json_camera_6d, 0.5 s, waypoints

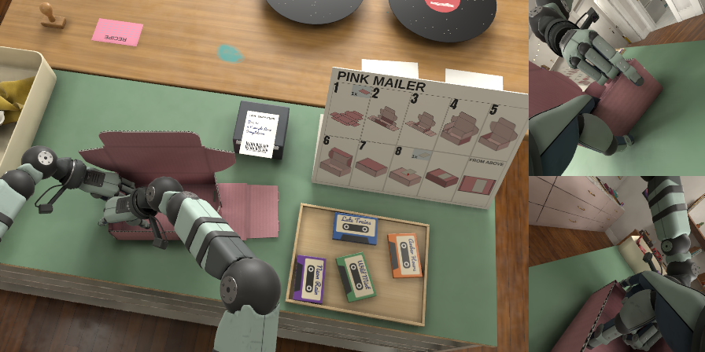R -311 106 1085, -14 38 92, -99 -8 -12, 60, tips 13 -11 103, 13 89 104, 5 36 63, -8 34 56. L -337 57 1147, 20 41 89, -97 -1 22, 26, tips 12 -20 105, 18 -59 105, 3 -59 105, -11 -59 102. Base. Camera 1100, 1 -38 -92
{"right": {"position": [-0.311, 0.106, 1.085], "rotation": [-0.029, 0.922, -0.386, -0.990, -0.080, -0.117], "gripper": 0.060, "thumb": [0.013, -0.011, 0.103], "index": [0.013, 0.089, 0.104], "middle": [0.005, 0.036, 0.063], "ring": [-0.008, 0.034, 0.056]}, "left": {"position": [-0.337, 0.057, 1.147], "rotation": [-0.102, 0.912, -0.398, -0.975, -0.012, 0.223], "gripper": 0.026, "thumb": [0.012, -0.020, 0.105], "index": [0.018, -0.059, 0.105], "middle": [0.003, -0.059, 0.105], "ring": [-0.011, -0.059, 0.102]}, "base": [0.000, 0.000, 0.000]}

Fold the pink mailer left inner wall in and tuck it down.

{"right": {"position": [-0.307, 0.097, 1.059], "rotation": [-0.029, 0.921, -0.387, -0.991, -0.078, -0.110], "gripper": 0.060, "thumb": [0.013, -0.010, 0.104], "index": [0.013, 0.089, 0.104], "middle": [0.005, 0.036, 0.063], "ring": [-0.008, 0.034, 0.055]}, "left": {"position": [-0.337, 0.058, 1.145], "rotation": [-0.102, 0.913, -0.396, -0.975, -0.012, 0.222], "gripper": 0.026, "thumb": [0.013, -0.019, 0.105], "index": [0.018, -0.059, 0.105], "middle": [0.003, -0.058, 0.105], "ring": [-0.011, -0.059, 0.102]}, "base": [0.000, 0.000, 0.000]}
